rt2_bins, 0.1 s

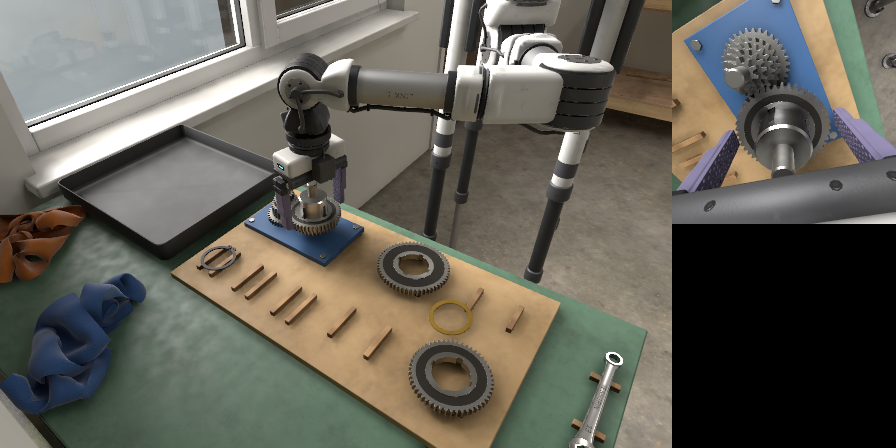R 715 -176 72, 0 0 -100, -95 31 0, 102. Camera 1232 205 545, -66 -43 -62, -53 85 -3

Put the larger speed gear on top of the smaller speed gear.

0 132 136 129 128 128 128 18
